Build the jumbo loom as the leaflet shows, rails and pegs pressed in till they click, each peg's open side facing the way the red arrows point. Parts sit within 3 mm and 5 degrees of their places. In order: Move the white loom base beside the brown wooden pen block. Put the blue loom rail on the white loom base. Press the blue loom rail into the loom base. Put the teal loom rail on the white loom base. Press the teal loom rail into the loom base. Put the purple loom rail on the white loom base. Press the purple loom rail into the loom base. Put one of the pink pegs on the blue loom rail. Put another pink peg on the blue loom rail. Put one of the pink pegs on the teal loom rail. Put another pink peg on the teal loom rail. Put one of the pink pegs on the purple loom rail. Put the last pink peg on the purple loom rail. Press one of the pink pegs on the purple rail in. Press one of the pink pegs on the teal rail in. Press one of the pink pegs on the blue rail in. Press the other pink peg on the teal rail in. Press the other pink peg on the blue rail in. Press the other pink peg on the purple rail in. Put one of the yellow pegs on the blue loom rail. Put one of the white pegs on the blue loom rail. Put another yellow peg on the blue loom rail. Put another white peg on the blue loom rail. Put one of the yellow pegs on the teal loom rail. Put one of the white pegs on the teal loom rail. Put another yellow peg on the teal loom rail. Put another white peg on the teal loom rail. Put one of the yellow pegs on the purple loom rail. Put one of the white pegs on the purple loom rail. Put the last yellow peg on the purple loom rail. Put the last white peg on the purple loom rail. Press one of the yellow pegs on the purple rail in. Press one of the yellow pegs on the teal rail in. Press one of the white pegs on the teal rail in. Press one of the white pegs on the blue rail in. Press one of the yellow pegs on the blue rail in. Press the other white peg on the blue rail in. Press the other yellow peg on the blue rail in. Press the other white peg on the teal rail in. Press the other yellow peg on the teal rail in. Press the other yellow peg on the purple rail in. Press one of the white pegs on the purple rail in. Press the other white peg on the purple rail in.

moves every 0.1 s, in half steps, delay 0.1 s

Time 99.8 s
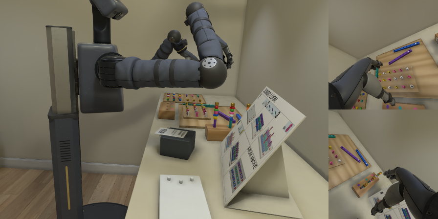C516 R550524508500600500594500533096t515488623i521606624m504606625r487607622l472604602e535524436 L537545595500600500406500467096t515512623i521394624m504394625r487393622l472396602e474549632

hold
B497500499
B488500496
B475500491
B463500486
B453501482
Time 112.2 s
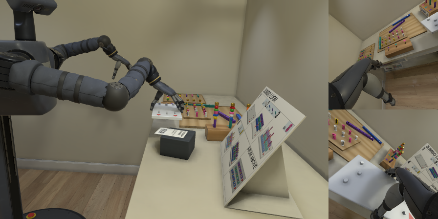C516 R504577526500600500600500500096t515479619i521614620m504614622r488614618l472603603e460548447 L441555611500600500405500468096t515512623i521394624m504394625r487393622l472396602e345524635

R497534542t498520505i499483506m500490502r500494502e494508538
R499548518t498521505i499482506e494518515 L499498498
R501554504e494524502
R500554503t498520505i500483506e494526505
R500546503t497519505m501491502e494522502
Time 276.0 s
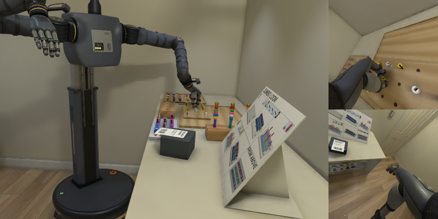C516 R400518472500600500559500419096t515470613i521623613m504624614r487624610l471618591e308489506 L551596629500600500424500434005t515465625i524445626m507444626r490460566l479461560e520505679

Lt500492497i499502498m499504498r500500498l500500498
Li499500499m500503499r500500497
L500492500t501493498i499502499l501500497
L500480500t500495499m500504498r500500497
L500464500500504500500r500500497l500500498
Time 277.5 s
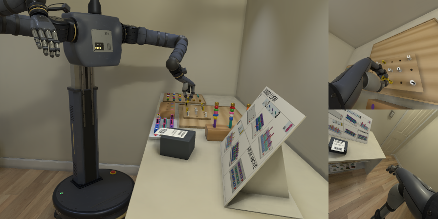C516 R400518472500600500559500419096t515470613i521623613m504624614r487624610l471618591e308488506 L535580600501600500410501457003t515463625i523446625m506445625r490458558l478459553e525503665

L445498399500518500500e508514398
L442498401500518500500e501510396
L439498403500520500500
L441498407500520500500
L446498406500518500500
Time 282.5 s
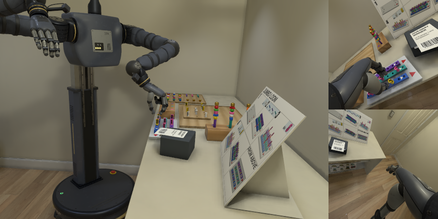C516 R400518472500600500559500419096t515470613i521623613m504624614r487624610l471618591e308489506 L494580527504600500400504500018t515470624i524437626m507436626r490459565l479461559e508511592

Le500498500
hold
hold
Le499530508
Le496564521
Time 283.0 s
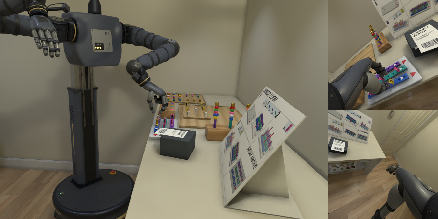C516 R400518472500600500559500419096t515470613i521623613m504624614r487624610l471618591e308488506 L494580527503600500400503500018t515470624i524437626m507436626r490460566l479461560e508511592

Le490576523
Le484574522
Le479572521
Le472570519
Le468566517
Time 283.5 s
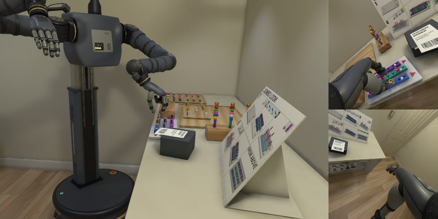C516 R400518472500600500559500419096t515470613i521623613m504624614r487624610l471618591e308489506 L494580527503600501400503500018t515470624i524437626m507436626r490460566l479461560e505529598

Le464562515
Le466550511
hold
hold
L502500503
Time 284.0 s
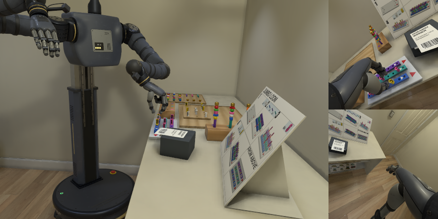C516 R400518472500600500559500419096t515470613i521623613m504624614r487624610l471618591e308488506 L494580527503600501400503500018t515470624i524437626m507436626r490460566l479461560e497542601

L512500516500506500500
L526502533498516501500t500502500i500498500m500498500
L541506554498526501500
L555510569501532502500t500502500i500498500
L563508573501536502500
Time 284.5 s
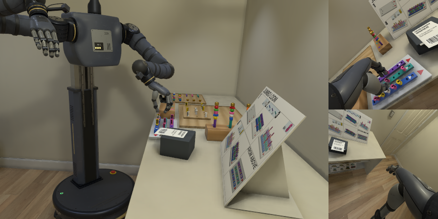C516 R400518471500600500559500419096t515470613i521623613m504624614r487624610l471618591e308488506 L500581536503600500401503514022t515471624i524435626m507434626r490460566l479461560e503543611

L563504570498536501500e557476615
L559502571498536501500e550466618
L557500575501536502500
L560502575501536502500
L564504574501536502500
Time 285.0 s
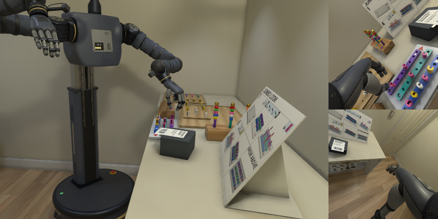C516 R400518471500600500559500419096t515470613i521623613m504624614r487624610l471618591e308488506 L516582555502600500411502546023t515472624i524434626m507434626r490460566l479461560e517536642

L567504575500536500500
L565504576498536501500
L561504574500538503500
L559504571501538502500e495436582
L559504571501536502500e492438569
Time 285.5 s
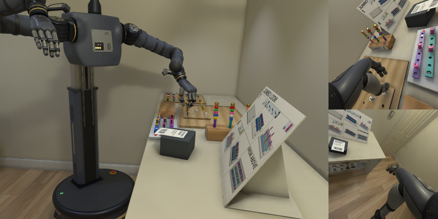C516 R400518472500600500559500419096t515470613i521623613m504624614r487624610l471618591e308488506 L533583576501600500432501574023t515472624i524434626m507434626r490460566l479461560e518522672

L559504568498536501500
L555506566498536501500
L551510560500534500500
L536526543500532500500
L519540525500528500500
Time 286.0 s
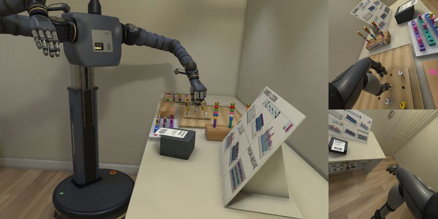C516 R400518472500600500559500419096t515470613i521623613m504624614r487624610l471618591e308489506 L547585593500600500459500591023t515472624i524434626m507434626r490460566l479461560e515509686

L507546510500522500500
L502538503502516499500
L498522501
L498506501500502500500
hold
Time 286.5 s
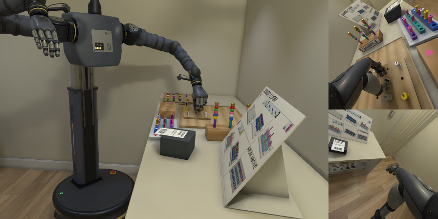C516 R400518472500600500559500419096t515470613i521623613m504624614r487624610l471618591e308489506 L549594595500600500473500596023t515472624i524434626m507434626r490460566l479461560e516512685

L500500500
L500502500
L501510504
L499516508
L498512507
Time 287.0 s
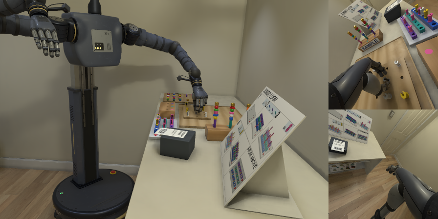C516 R400518472500600500559500419096t515470613i521623613m504624614r487624610l471618591e308489506 L549595596500600500473500596023t515472624i524434626m507434626r490460566l479461560e516512685

L500504503
hold
Lt500495500i500505500m500505500
Lt500494500m500506500
L500500500i500506500m500506500
Lt500495500i500506500m500506500
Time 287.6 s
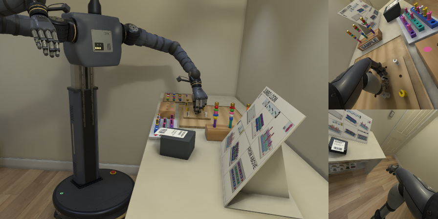C516 R400518472500600500559500419096t515470613i521623613m504624614r487624610l471618591e308489506 L549596596500600500473500596018t515470625i524437626m507437626r490460566l479461560e515512685

Lt500495500i500506500m500506500
Lt500495500i500506500m500506500
Lt500499500i500505500
Lt501495498i499503498m499503498r500500499
Lt501490497i498504498m499504497r500500497l500500498
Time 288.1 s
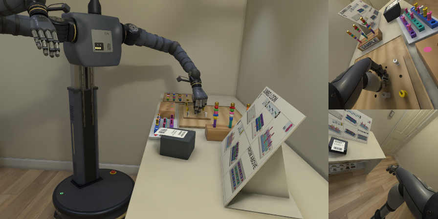C516 R400518472500600500559500419096t515470613i521623613m504624614r487624610l471618591e308489506 L549596596500600500473500596005t515464625i524445626m507445627r490460566l479461560e515512685

Lt501490496
Lt501490497i499505498m500505498r500500497l501500497
L500490500t501492498i499506498r500500497
L501480502r500500497l501499497
L501466502500492500500r500500497
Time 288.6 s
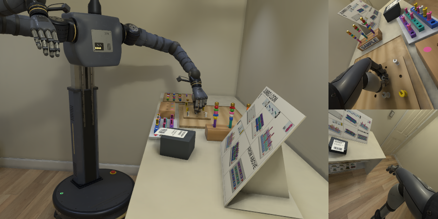C516 R400518472500600500559500419096t515470613i521623613m504624614r487624610l471618591e308489506 L549596596500600500473500596003t515463624i524444626m507445626r490460562l479461556e515512685

L497456500500484500500
L492442496500474500500t500491497r500499497l500500498
L486436488500468500500
L473452468500466500500
L460476448500464500500r499499498l500499499
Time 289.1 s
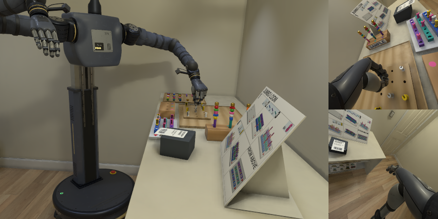C516 R400518472500600500559500419096t515470613i521623613m504624614r487624610l471618591e308489506 L548583595500600500457500590002t515463624i524445626m507445626r490459558l479460553e514507689

L451492432500462500500
L446498423500462500500e523546435
L442500424500460500500r500498499l500499499e522550420
L440498425499460498500
L439498423499462498500
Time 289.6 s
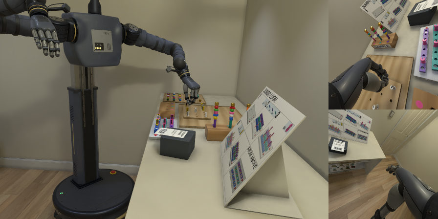C516 R400518472500600500559500419096t515470613i521623613m504624614r487624610l471618591e308488506 L535580578500600500429500570002t515463624i524445626m507445626r490458556l478459552e519517675

L442500421500462500500
L444502420502462499500
L444502420502462499500e487548371
L442502421502462499500e477540371
L444502424502462499500e467534374
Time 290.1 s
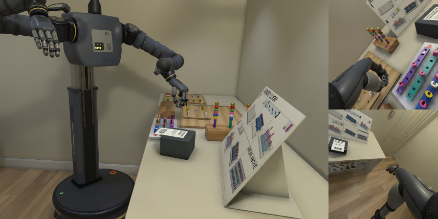C516 R400518472500600500559500419096t515470613i521623613m504624614r487624610l471618591e308488506 L521580559501600500410501544002t515463624i524445626m507445626r490457556l478458551e519532645

L446500423502462499500e456528377
L448496422500462500500e449520380
L443496423499462498500e441514384
L441498427500462497500
L445502431502464499500
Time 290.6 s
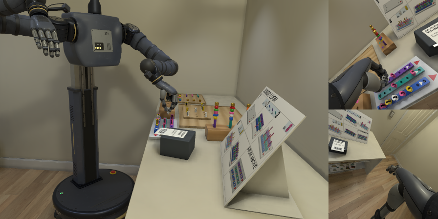C516 R400518472500600500559500419096t515470613i521623613m504624614r487624610l471618591e308488506 L505580535502600500400502506002t515463624i524445626m507446626r490457556l478458551e507539612

L454506437500464500500e439482411
L468524451500466500500e448478429
L482538466499470498500e456486448
L491544484500476500500e470494470
L498538497500484500500e485494484
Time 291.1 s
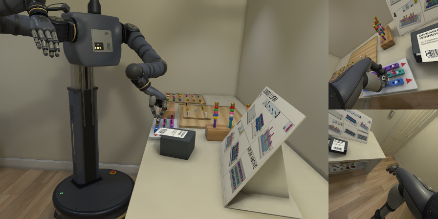C516 R400518471500600500559500419096t515470613i521623613m504624614r487624610l471618591e308488506 L495584520502600502404502474002t515463624i524445626m507446626r490457556l478458551e492537590

L501524502500492500500e495496494
hold
hold
hold
L497504502496500501500
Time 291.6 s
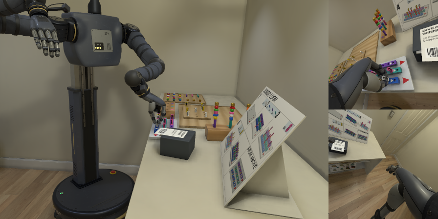C516 R400518472500600500559500419096t515470613i521623613m504624614r487624610l471618591e308488506 L494590520502600502406503466002t515463624i524445626m507446626r490457556l478458551e489536588

L496506505493500500500e512500509
L498508504e512496506
L500506503e507494500
Le503496498
L500502500
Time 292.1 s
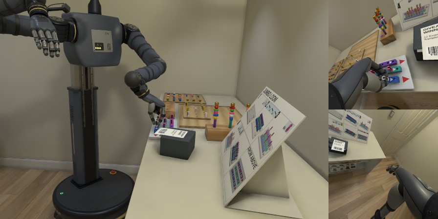C516 R400518472500600500559500419096t515470613i521623613m504624614r487624610l471618591e308489506 L494591521502600499406501466002t515462624i524445626m507446626r490457556l478458551e491535589

hold
hold
L499502498
L499504498e502492496
L500502500e506486495
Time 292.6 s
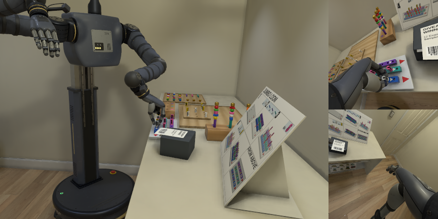C516 R400518472500600500559500419096t515470613i521623613m504624614r487624610l471618591e308489506 L494591521502600499406501466002t515462624i524445626m507446626r490457556l478458551e492535589

L500500500t499494498i499505498m500503498e506488498
Lt500498500i500502500m500501500
Lt500501500i500499500m500499500
Lt500502500i500498500m500498500
Lt500503500i500496500m500496500
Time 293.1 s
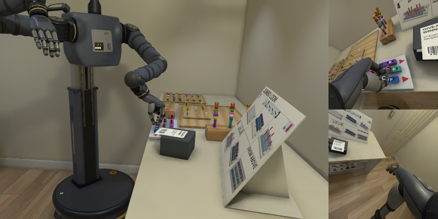C516 R400518472500600500559500419096t515470613i521623613m504624614r487624610l471618591e308488506 L494591520502600499406501466005t515464625i524444626m507445626r490457556l478458551e493533588

L501500502t500504500i500496500m500495500
Lt500502500
Li499498500m500497500r500501502l500500502
Lm500499500r500502506l500501503
Lr500501504l501503504
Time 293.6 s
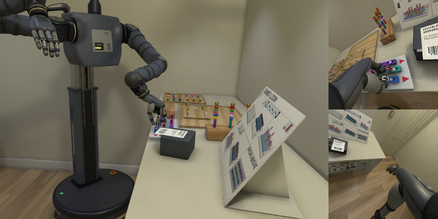C516 R400518472500600500559500419096t515470613i521623613m504624614r487624610l471618591e308488506 L494591521502600499406501466013t515467625i524439626m507439626r490457556l478458551e493533588

Lt500502500i500498500m500498500r500501503l501502505
L501496502r500502504l500500503
L501492502t500502500l500500503e508488497
L500488500r500501503
L500482503
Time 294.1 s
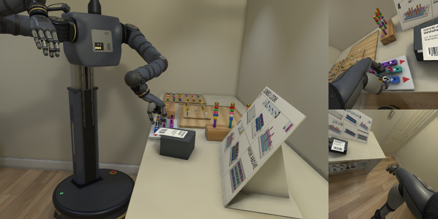C516 R400518472500600500559500419096t515470613i521623613m504624614r487624610l471618591e308488506 L494590521502600499406501466017t515469625i523437626m507437626r490461564l478461558e493532588

L504476512r500499501l501500501
L511472524t500503500i500497500m500497500r500499501
L519480548e550478532
L529492571e568460546
L539496591e579446560
